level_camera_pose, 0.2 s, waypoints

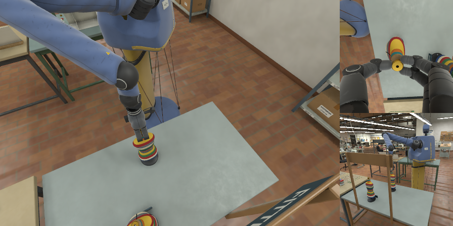R -151 729 397, 0 100 -1, 34 -1 -94, 16, tips 0 -20 158, 15 18 159, -15 18 160. Base. Camera 1076, -1 82 57, 100 1 0
R462682349500600499534499406016t500500500i500500500m500500500 B500500500

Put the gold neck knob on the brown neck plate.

R463682349500600499521499402015t500499500i500501500m500501500
